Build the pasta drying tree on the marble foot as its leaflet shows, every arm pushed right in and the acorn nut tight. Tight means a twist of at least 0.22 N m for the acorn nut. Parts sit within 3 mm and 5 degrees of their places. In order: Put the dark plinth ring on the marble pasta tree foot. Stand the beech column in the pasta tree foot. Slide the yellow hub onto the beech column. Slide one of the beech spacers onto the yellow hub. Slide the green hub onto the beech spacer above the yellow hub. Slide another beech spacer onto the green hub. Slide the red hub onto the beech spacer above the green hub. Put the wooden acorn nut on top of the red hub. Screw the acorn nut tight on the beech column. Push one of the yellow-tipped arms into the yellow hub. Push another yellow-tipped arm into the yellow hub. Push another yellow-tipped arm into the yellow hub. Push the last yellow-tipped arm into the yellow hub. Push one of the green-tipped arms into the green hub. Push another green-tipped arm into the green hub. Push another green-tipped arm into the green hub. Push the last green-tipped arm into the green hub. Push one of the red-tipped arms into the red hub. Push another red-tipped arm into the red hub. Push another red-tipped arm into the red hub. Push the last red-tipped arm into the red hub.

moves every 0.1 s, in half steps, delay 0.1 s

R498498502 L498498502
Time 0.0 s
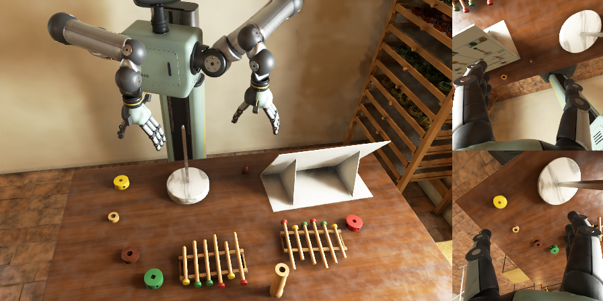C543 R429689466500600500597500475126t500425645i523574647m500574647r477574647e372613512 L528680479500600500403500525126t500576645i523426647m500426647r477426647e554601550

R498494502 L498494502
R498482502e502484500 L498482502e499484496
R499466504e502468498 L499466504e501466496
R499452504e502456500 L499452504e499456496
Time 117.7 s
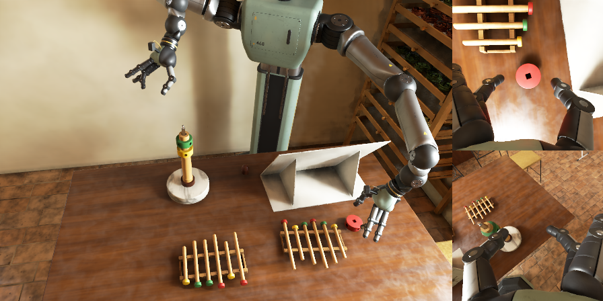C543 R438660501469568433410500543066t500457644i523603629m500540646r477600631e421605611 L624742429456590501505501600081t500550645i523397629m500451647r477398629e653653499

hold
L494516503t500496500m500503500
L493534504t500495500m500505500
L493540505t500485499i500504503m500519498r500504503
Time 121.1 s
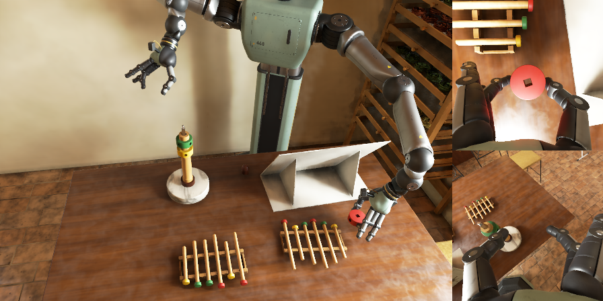C543 R439660501469568433410500543066t500457644i523603629m500540646r477600631e421605611 L623744429456590501505501600050t500535644i523411640m500467646r477419644e653654499

L499480504
hold
hold
hold
L497474505494512499500
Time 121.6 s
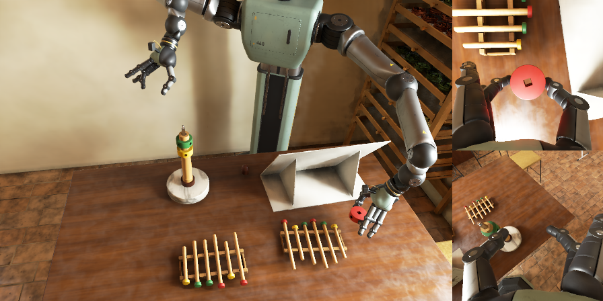C543 R438660501469568433410500543066t500457644i523603629m500540646r477600631e421605611 L623742429456590501505501600050t500535644i523411640m500467646r477419644e654653499

L497446505485524499500
L495418507477536496500
L494402509472546493500e540446519
L488396511470554492500e531438512
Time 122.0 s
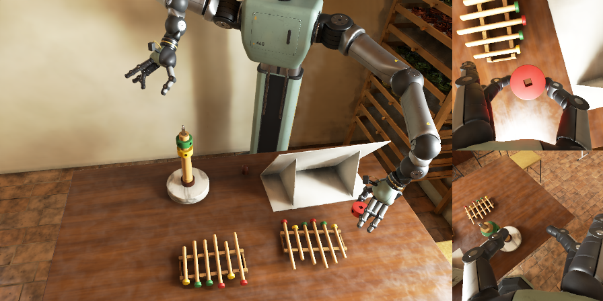C543 R439660501469568433410500543066t500457644i523603629m500540646r477600631e421605611 L622729430458591499525513596050t500535644i523411640m500467646r477419644e663645503

L483398509468558492500e523440514
L482404512470558492500e518448509
L482406512469560490500e512444510
L480414514469560488500e506444509
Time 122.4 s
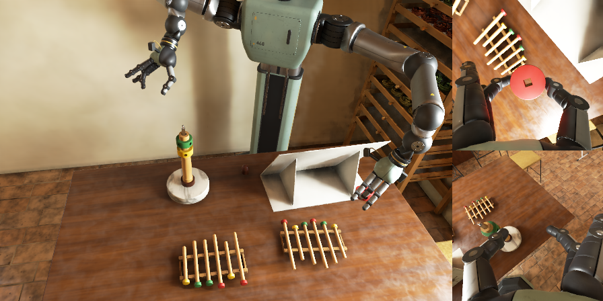C543 R438660501469568433410500543066t500457644i523603629m500540646r477600631e421605611 L619708432462592494564531571050t500535644i523411640m500467646r477419644e668632507

L477416517469560488500e506446511
L469422520471560487500e500446508
L465426521473562487500e495444507
L461432522473560485500e491450504
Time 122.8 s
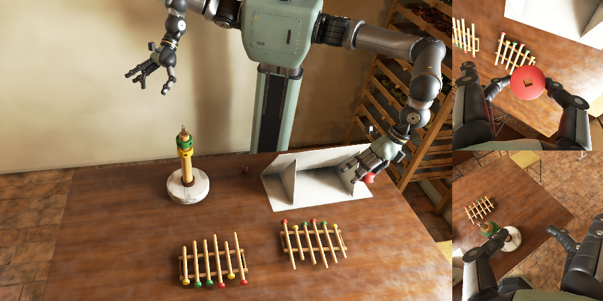C543 R439660501469568433410500543066t500457644i523603629m500540646r477600631e421605611 L614691435467594488590535527050t500535644i523411640m500467646r477419644e670621510

L458436523475560485500e491456504
L456440527475560485500e486456501
L452442528476562482500e484456501
L449450530476562480500e479462496
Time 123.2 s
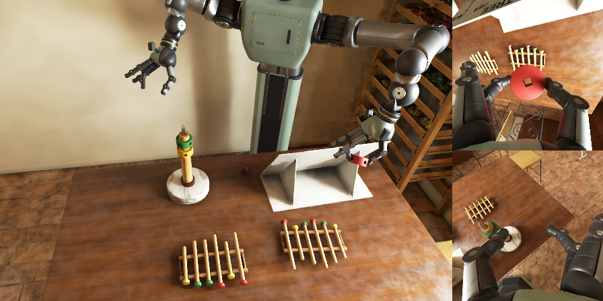C543 R438660501469568433410500543066t500457644i523603629m500540646r477600631e421605611 L605677440472595483594524478050t500535644i523411640m500467646r477419644e668611512

L447458531476560480500e478470494
L445462531478560482500e475464495
L443466534480562480500e469452498
L440470536480562480500e465452497
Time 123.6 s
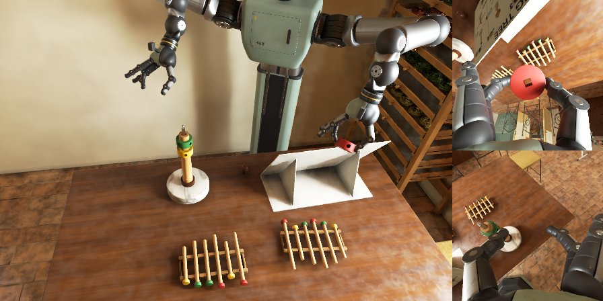C543 R438660501469568433410500543066t500457644i523603629m500540646r477600631e421605611 L593669446477595479576503435050t500535644i523411640m500467646r477419644e663603511

L442478536482556481500e464460495
L464488523489534488500
hold
L500498502500502500500
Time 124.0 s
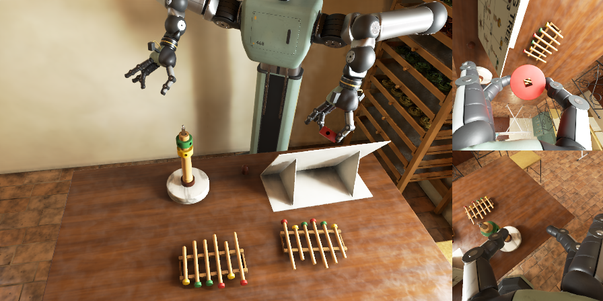C543 R438660502469568433410500543066t500457644i523603629m500540646r477600631e421605611 L583665451481595475550487414050t500535644i523411640m500467646r477419644e658597511

hold
L499498504498502500500
L480498514495510497500
L460498524492522491500
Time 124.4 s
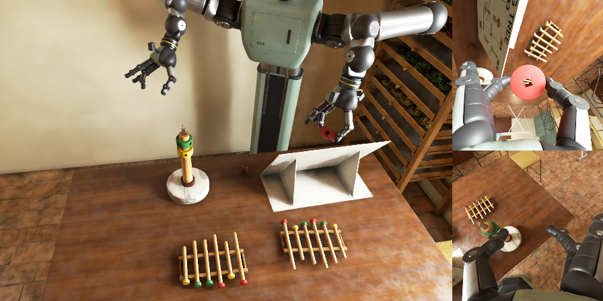C543 R439660501469568433410500543066t500457644i523603629m500540646r477600631e421605611 L583665452481595475548487413050t500535644i523411640m500467646r477419644e658597511

L439500534489536486500
L427500541486546480500
L427500543485554476500e432462487
L429500543485558476500e429460492
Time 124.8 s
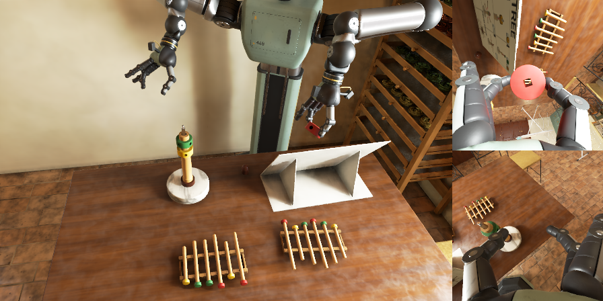C543 R438660501469568433410500543066t500457644i523603629m500540646r477600631e421605611 L570665459485595471519474405050t500535644i523411640m500467646r477419644e647591508

L432500540487558476500
L434500539487558474500
L438502537487558474500
L438502537487558474500
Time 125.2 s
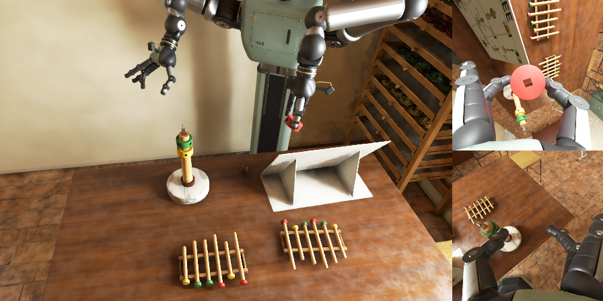C543 R438660502469568433410500543066t500457644i523603629m500540646r477600631e421605611 L555666467490594467471466411050t500535644i523411640m500467646r477419644e631583507

L440500536488558472500
L440500536490558471500e413470513
L438500537490558471500e414472517
L436500539490558469500
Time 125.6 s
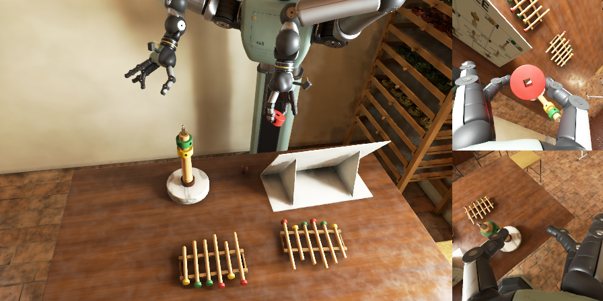C543 R438660501469568433410500543066t500457644i523603629m500540646r477600631e421605611 L541666474495593463429470436050t500535644i523411640m500467646r477419644e613577509

L434500537492556469500
L432500538494556471500
L428500541494552471500
L432500540495546474500
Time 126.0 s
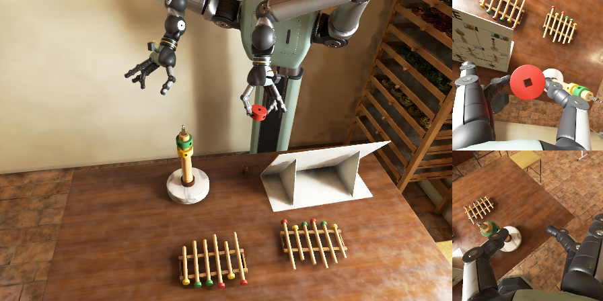C543 R438660502469568433410500543066t500457644i523603629m500540646r477600631e421605611 L526667482500591459404488473050t500535644i523411640m500467646r477419644e593574515

L446500535496536480500
L460500526497524486500
L482500514499512494500
L497498505
